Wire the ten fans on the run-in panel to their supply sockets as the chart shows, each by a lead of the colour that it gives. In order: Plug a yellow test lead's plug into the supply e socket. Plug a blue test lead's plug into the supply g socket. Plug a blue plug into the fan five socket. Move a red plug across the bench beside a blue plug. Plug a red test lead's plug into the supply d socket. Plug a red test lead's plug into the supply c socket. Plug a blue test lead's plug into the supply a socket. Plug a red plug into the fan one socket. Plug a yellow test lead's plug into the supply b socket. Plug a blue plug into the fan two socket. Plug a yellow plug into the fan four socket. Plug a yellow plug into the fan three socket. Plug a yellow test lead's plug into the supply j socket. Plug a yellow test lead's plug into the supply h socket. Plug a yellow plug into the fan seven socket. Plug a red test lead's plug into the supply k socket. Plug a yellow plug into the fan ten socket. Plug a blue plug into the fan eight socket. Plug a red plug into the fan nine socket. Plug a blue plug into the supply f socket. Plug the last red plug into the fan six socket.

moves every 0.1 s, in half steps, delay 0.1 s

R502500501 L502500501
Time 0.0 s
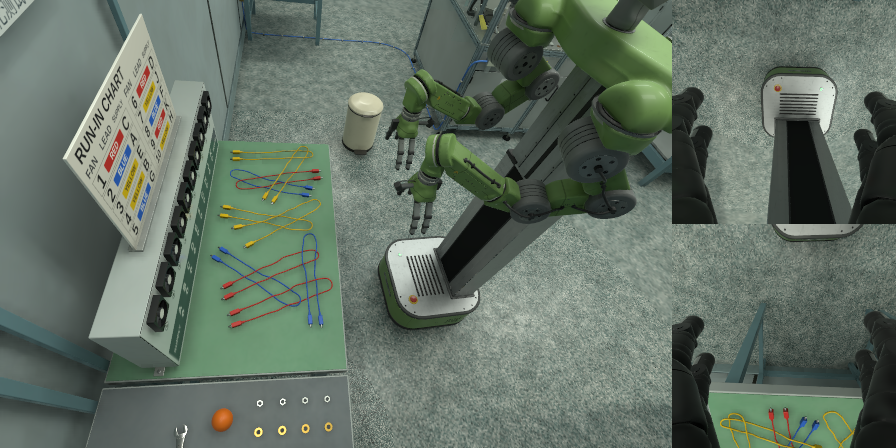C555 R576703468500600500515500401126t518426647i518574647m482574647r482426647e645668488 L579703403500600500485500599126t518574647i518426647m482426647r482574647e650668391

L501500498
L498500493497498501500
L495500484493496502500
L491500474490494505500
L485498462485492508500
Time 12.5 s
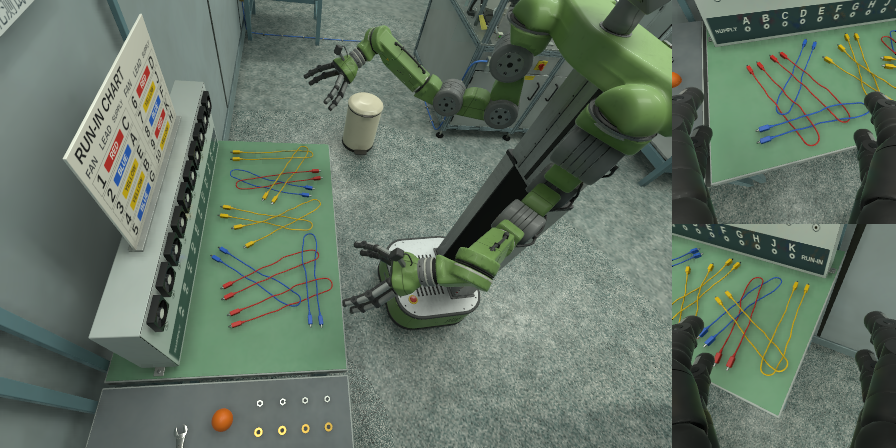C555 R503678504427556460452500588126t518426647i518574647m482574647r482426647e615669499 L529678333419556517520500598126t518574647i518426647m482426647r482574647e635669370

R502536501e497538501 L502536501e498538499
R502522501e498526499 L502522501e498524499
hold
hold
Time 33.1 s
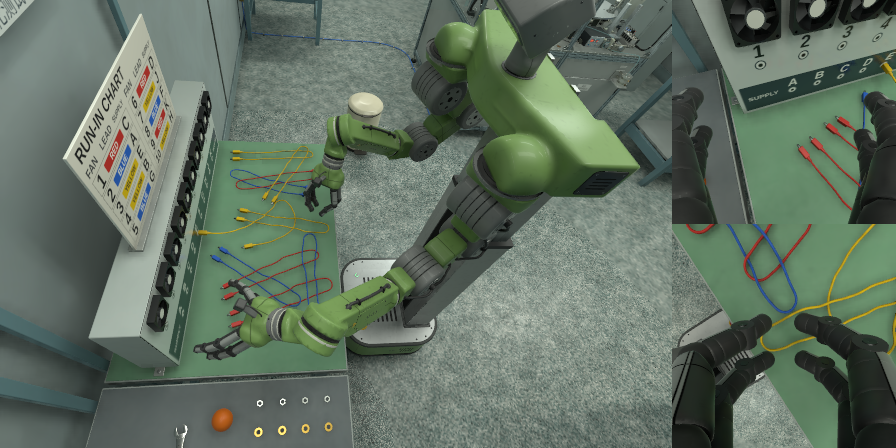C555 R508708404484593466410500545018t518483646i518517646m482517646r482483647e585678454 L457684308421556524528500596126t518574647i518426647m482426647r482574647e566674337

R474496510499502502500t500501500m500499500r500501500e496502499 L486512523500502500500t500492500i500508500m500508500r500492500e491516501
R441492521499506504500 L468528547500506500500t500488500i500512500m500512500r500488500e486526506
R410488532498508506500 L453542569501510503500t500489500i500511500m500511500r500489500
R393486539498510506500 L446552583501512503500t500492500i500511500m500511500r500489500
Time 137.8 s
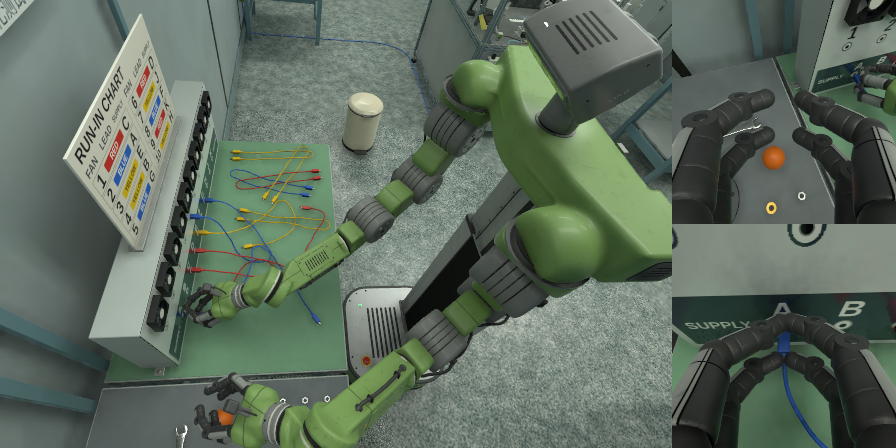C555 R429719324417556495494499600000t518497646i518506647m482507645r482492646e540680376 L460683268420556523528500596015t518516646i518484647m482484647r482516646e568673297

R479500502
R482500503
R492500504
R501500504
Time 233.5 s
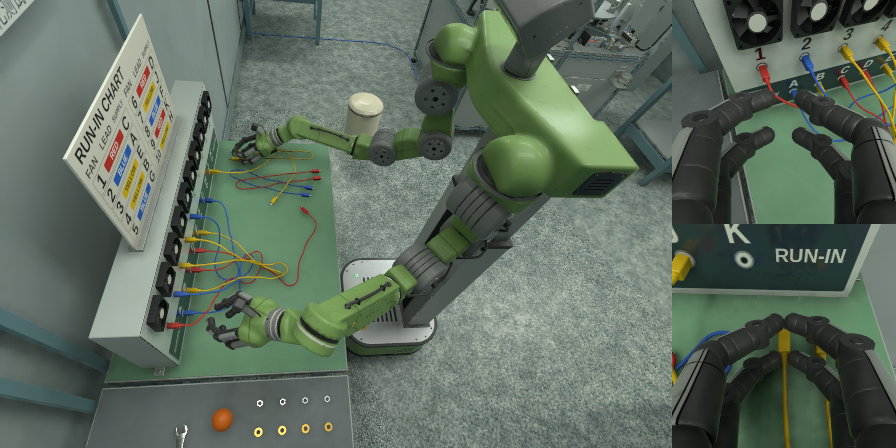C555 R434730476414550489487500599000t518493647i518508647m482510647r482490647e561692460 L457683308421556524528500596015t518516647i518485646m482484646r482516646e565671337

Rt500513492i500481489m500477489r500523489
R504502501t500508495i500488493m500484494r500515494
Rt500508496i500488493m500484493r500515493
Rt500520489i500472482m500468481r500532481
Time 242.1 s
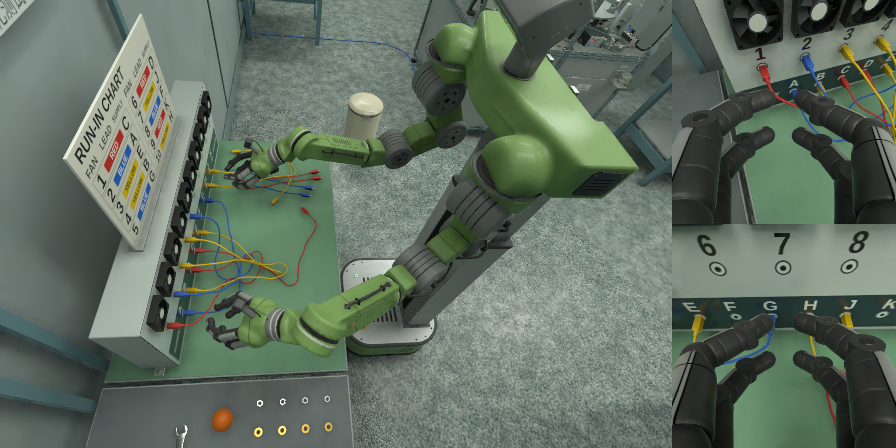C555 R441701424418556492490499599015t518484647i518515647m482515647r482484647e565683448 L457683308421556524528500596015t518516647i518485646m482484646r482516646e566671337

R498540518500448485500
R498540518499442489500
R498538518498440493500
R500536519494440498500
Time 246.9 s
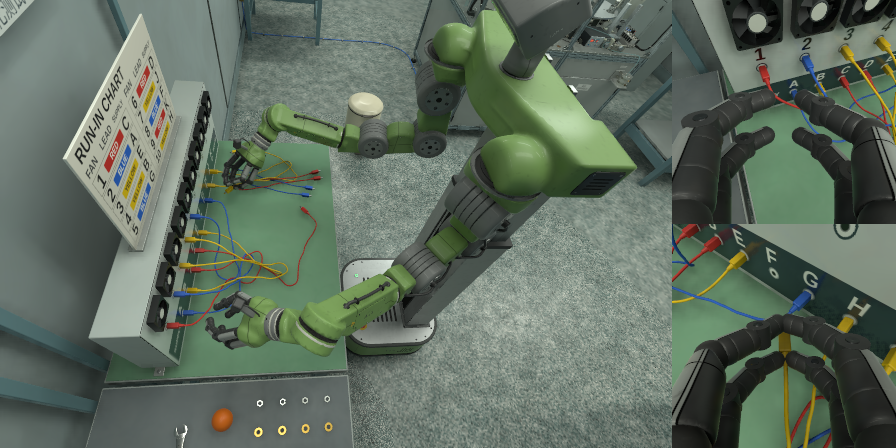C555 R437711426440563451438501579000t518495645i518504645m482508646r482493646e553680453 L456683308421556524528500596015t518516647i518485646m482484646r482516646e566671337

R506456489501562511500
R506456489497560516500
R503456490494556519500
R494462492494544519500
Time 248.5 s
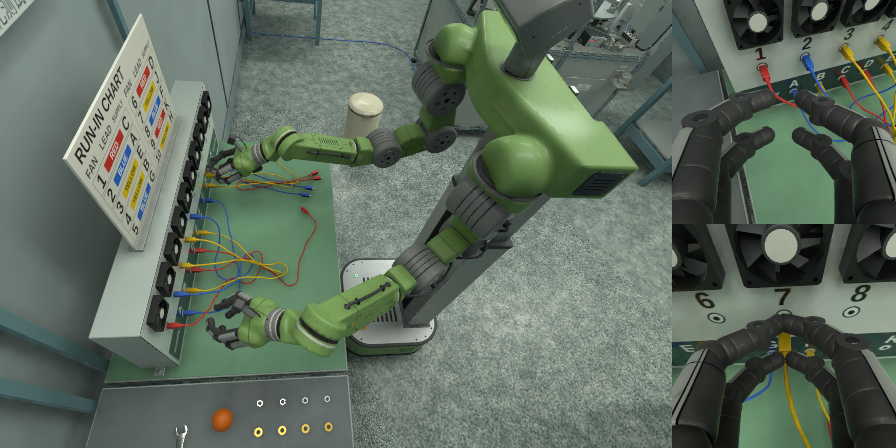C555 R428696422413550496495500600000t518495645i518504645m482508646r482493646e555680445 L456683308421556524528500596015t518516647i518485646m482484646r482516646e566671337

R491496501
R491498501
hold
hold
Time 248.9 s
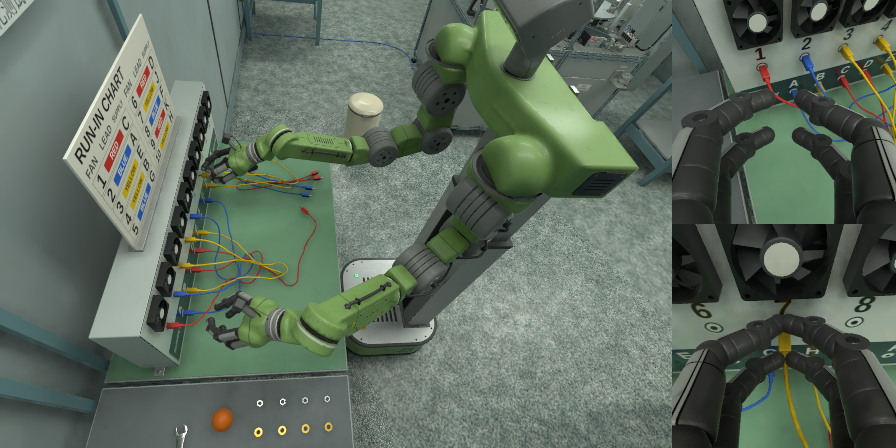C555 R425696422414550496495500600000t518495645i518504645m482508646r482493646e552679445 L457683308421556524528500596015t518516647i518485646m482484646r482516646e566671337

hold
R492500499
R484500499
R477498499
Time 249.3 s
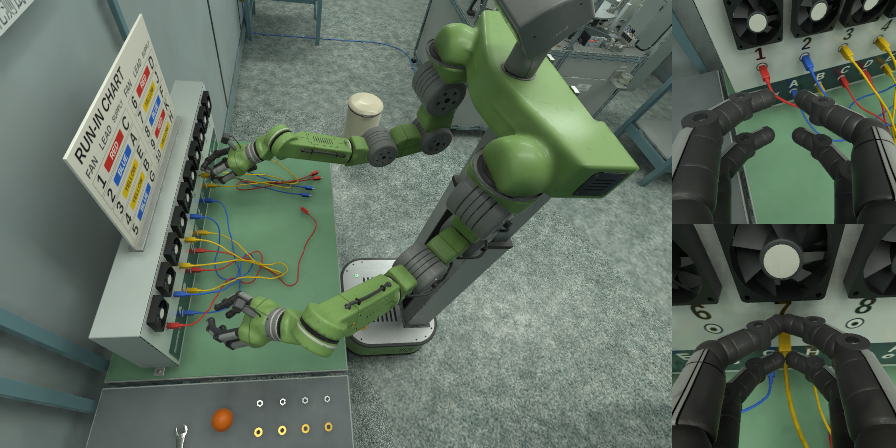C555 R424696422414551496495500600000t518495645i518504645m482508646r482493646e551678444 L457683308421556524528500596015t518516647i518485646m482484646r482516646e565671337

R473498500
hold
hold
R492498499
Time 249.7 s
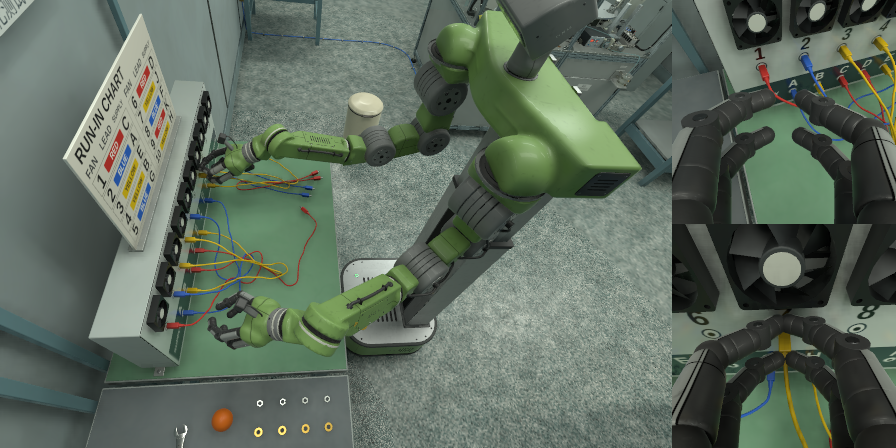C555 R423696422414551496495500600000t518495645i518504645m482508646r482493646e549678444 L458682308421556524528500596015t518516647i518485646m482484646r482516646e565671337

R502498501
R506498502
R506498500
R506498500
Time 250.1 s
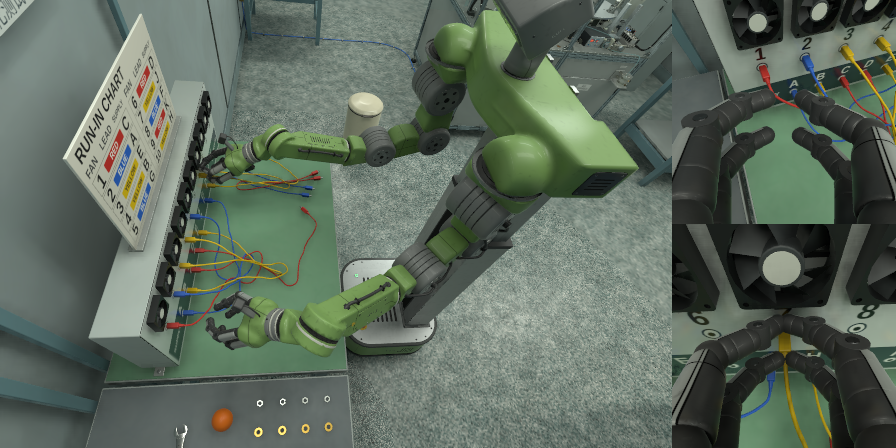C555 R423696422414551496495500600000t518495645i518504645m482508646r482493646e551678444 L456683308421556524528500596015t518516647i518485646m482484646r482516646e565671337

hold
hold
hold
Rt500530479i500458466m500456465
Rt500522486i500468477m500465476r500534476
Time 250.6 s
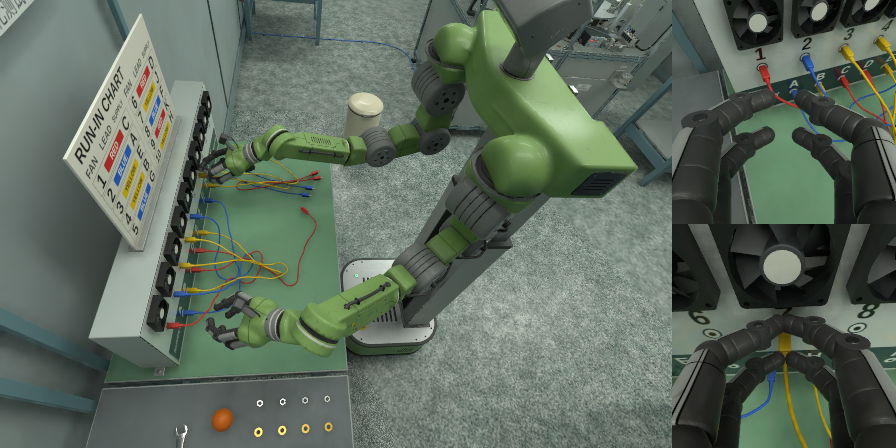C555 R423696422413550496495500600000t518495645i518504645m482508646r482493646e551679444 L456683308421556524528500596015t518516647i518485646m482484646r482516646e566671337

Rt500504497i500491494m500487493r500512493
Rt500491501i500509501m500505500r500494500
Rt500490501i500511501m500508500r500491500
Ri500510502m500508500r500491501
Rt500496501
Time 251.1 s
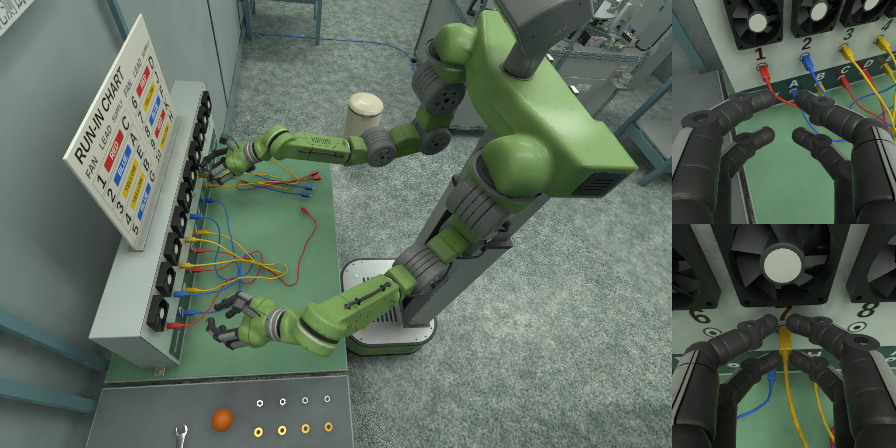C555 R423696422414550496495500600009t518487646i518512646m482513646r482487646e551679444 L457683308421556524528500596015t518516647i518485646m482484646r482516646e566671337

Rm500501501r500498501
R506496502m500499500
R528488503r500501500
R557476499
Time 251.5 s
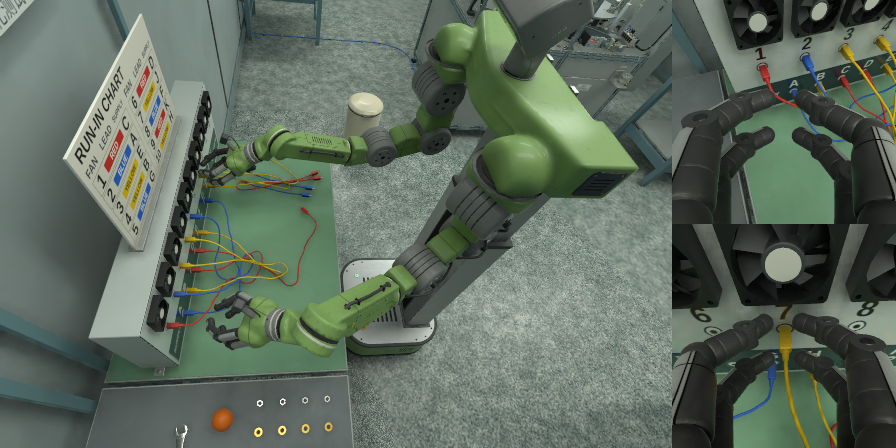C555 R425695422414550496495500600015t518484647i518515647m482516647r482484647e553679445 L456683308421556524528500596015t518516647i518485646m482484646r482516646e566671337

R586468488501500498500
R598462475
R565456462500500494500
R520458458501500490500
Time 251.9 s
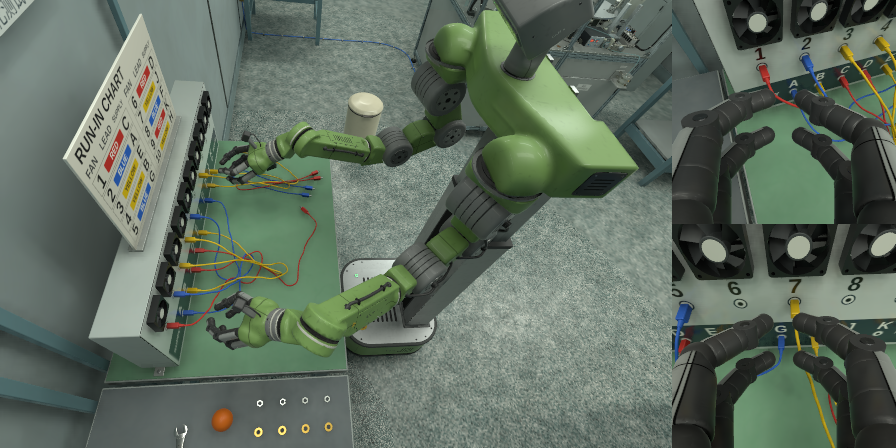C555 R442687417414552496495500600015t518484647i518515647m482516646r482484647e564678446 L457683308421556524528500596015t518516647i518485646m482484646r482516646e566671337

R497470472
R497490489
hold
hold
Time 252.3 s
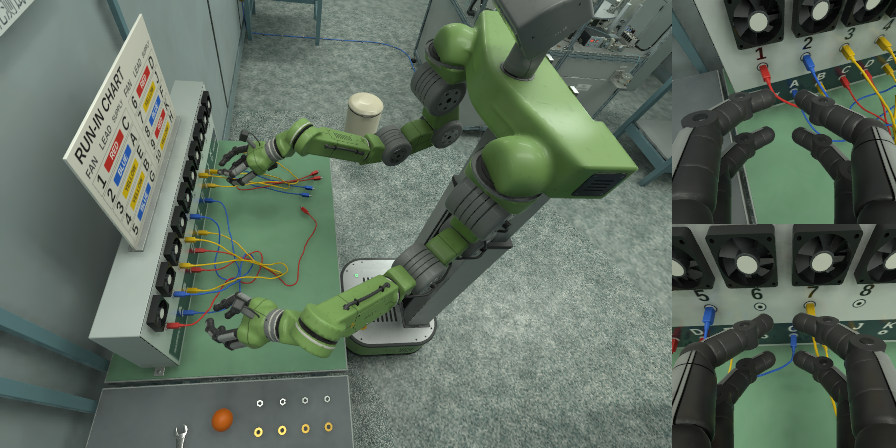C555 R441684413416554496495499600015t518484647i518515647m482516646r482484647e561675444 L456683308421556524528499596015t518516647i518485646m482484646r482516646e565671337

hold
hold
B500496500
B500484500
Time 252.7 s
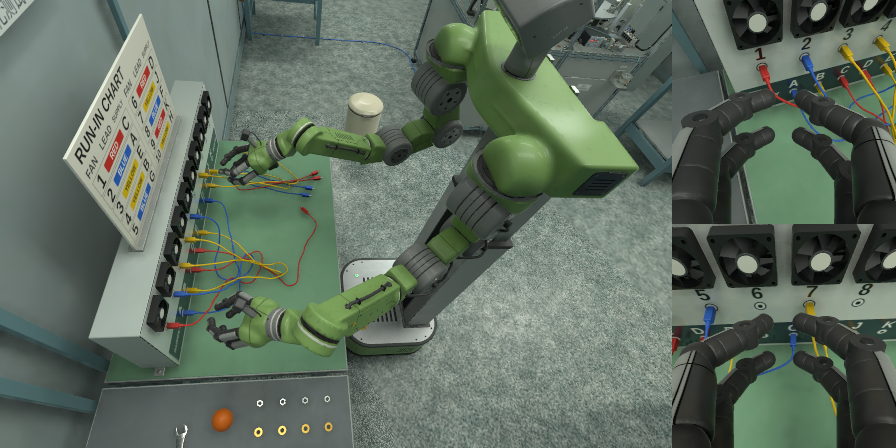C555 R442684413416554496495500600015t518484647i518515647m482516646r482484647e561675444 L457683308421556524528500596015t518516647i518485646m482484646r482516646e566671337

B500469500
B500456500
B500449500
B500450500
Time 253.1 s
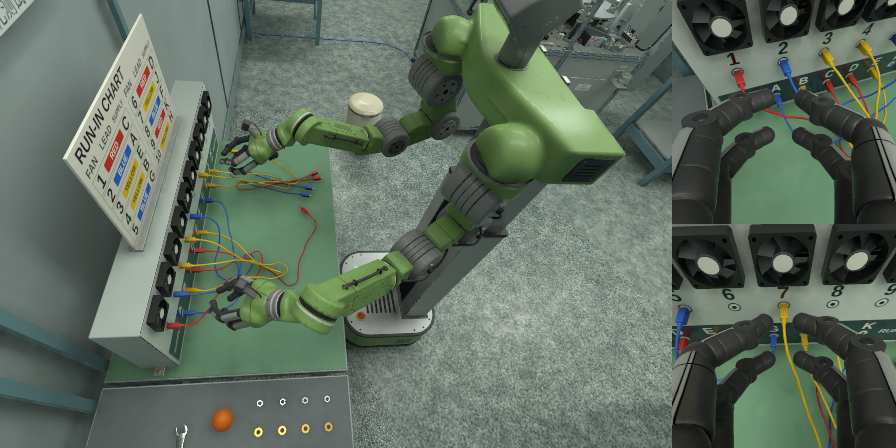C555 R441684430416554496495500600015t518484647i518515647m482516646r482484647e561676461 L455683325421556524528500596015t518516647i518485646m482484646r482516646e565671354

B500458500
R502498488500498500500 B500471500
B500487500
hold
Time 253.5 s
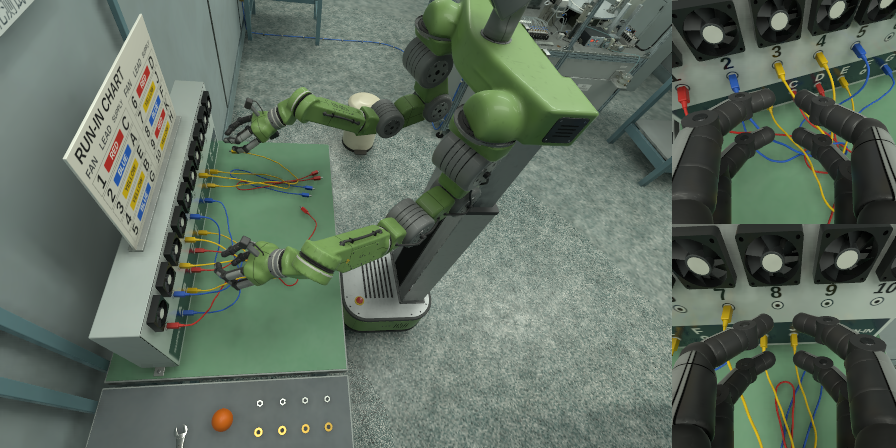C555 R439684445416554495494501600015t518484647i518515647m482516646r482484647e559675474 L455682340421556523528500596015t518516647i518485646m482484646r482516646e564671367

hold
hold
hold
hold
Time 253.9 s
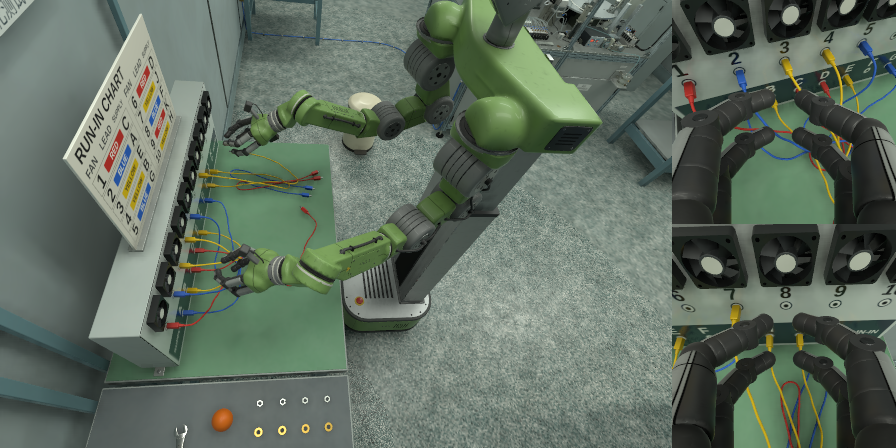C555 R440684441416554495494500600015t518484647i518515647m482516646r482484647e560676474 L455683336421556524528499596015t518516647i518485646m482484646r482516646e564671366

hold
hold
hold
hold
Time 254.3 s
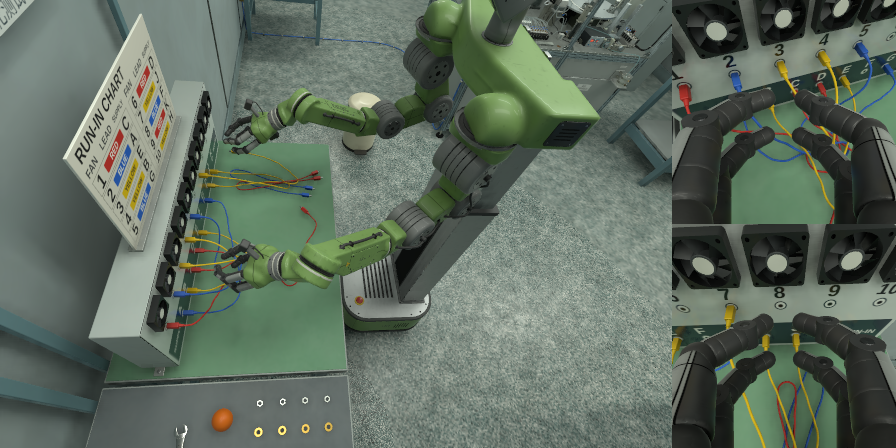C555 R440684443416554495494500600015t518484647i518515647m482516646r482484647e560676474 L455683338421556524528500596015t518516647i518485646m482484646r482516646e564671367

hold
R495498530500496500500e498498499 L508504528492510493500e496510505
R487498561501492498500 L516512555483520488500
R481498591499490497500 L522520581478530483500
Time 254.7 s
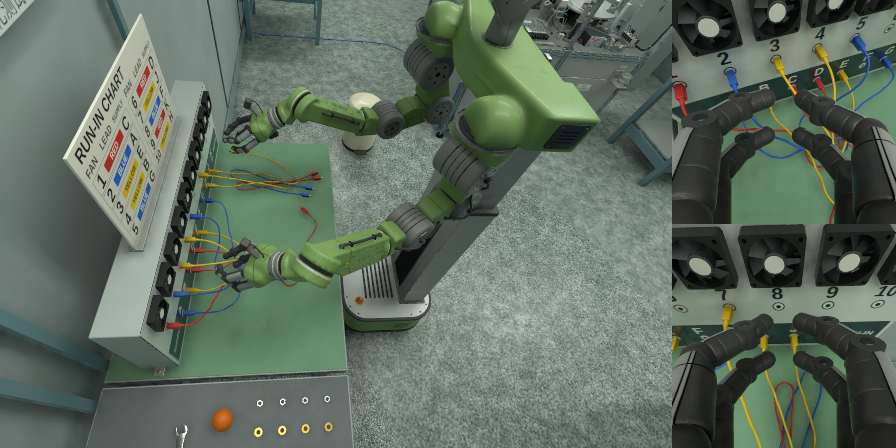C555 R439684446417555494492500600015t518484647i518515647m482516646r482484647e560675474 L456684341424559525533502594015t518516647i518485646m482484646r482516646e563672367

R478496607499486497500 L528522595475536479500
R482496616501484498500 L532528603476542478500
R485496617501482498500 L532528603478546478500
R490496616500482500500 L531530600480548479500
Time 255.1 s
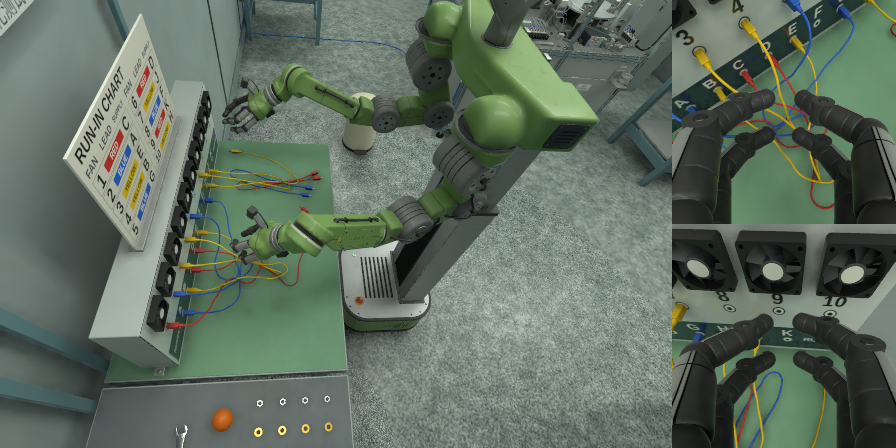C555 R434683468419556485482500598015t518484647i518515647m482516646r482484647e558675480 L462690361441574531557512581015t518516647i518485646m482484646r482516646e564672372

R494496618500480500500 L531530600484548478500
R496496618500480500500 L533530599488550479500
R498496617500480500500 L535530600492552480500
R521498605500484500500 L535528600493552483500
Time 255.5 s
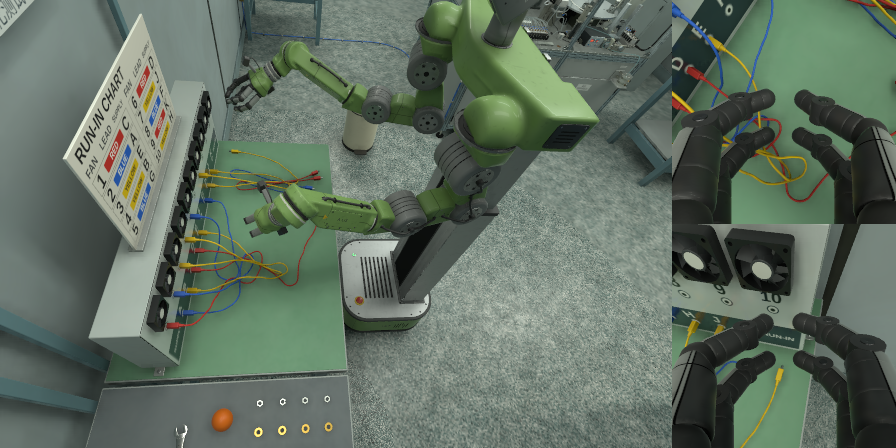C555 R433683496422556472466500594015t518484647i518515647m482516646r482484647e551672492 L470698384468586540586509551015t518516647i518485646m482484646r482516646e560671377

R545496590499488502500 L535528600497554484500
R558496563499492502500 L536528596501554484500
R555496537 L537526594505554485500
R534498513 L535528593509552486500
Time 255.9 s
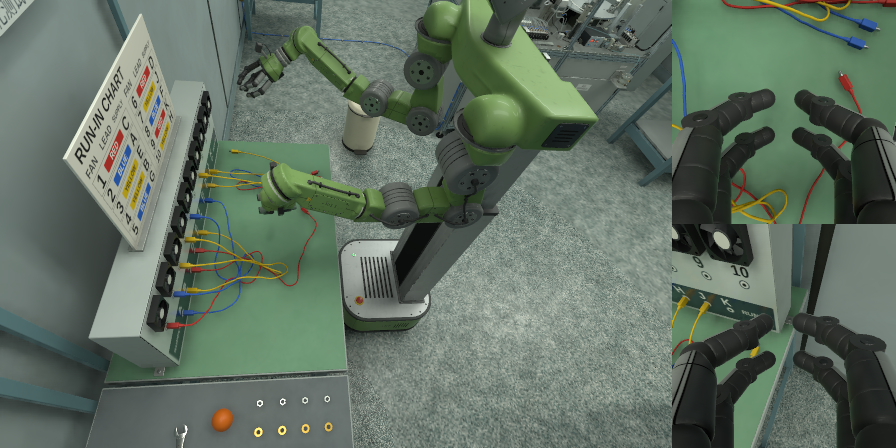C555 R443682511424555467460500592015t518484647i518515647m482516646r482484647e555672496 L478704405494589546599499514015t518516647i518485646m482484646r482516646e556669382

R513500500 L535528593511552487500
R501500496 L534528591514552488500
L534528591518550489500
L536528591520548490500
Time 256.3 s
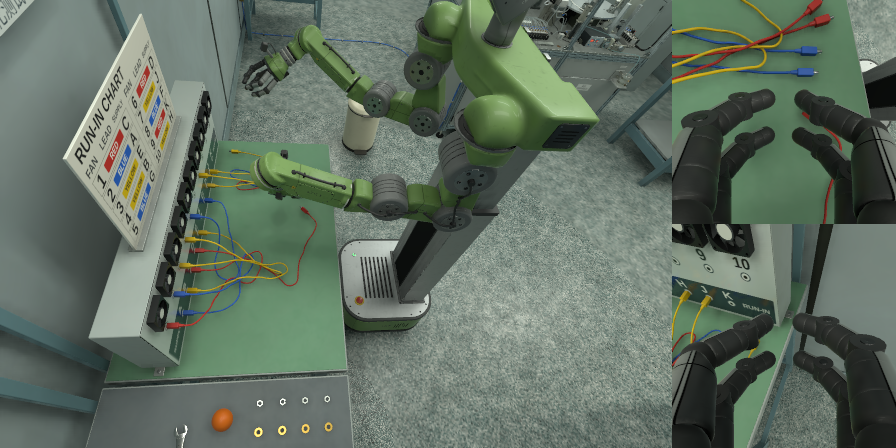C555 R444683511424556467460500592015t518484647i518515647m482516646r482484647e556672496 L486710425521583551597491476015t518516647i518485646m482484646r482516646e549667387

L536526589524548491500
L535526589528546490500
L535528589530544491500
L533534586530538493500
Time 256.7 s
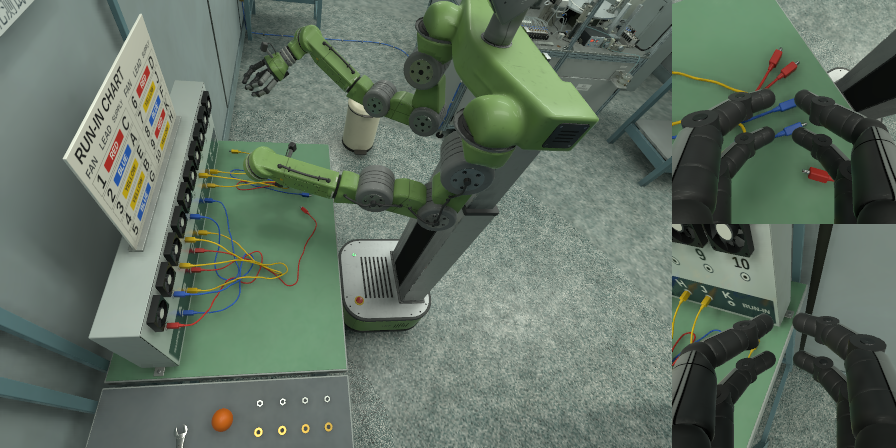C555 R444683511424556467460500592015t518484647i518515647m482516646r482484647e556672496 L494716445545571554582491443015t518516647i518485646m482484646r482516646e541668394

L532538584530532493500
L527538572525524495500
L521534553518514497500
L512518527508506501500
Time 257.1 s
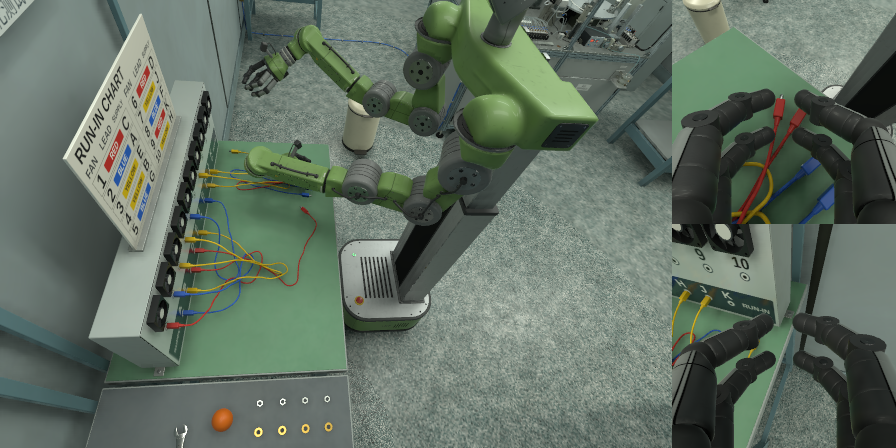C555 R444683511424556467460500592015t518484647i518515647m482516646r482484647e556672496 L499723460559559555569499428015t518516647i518485646m482484646r482516646e535672401

hold
hold
hold
L501500498
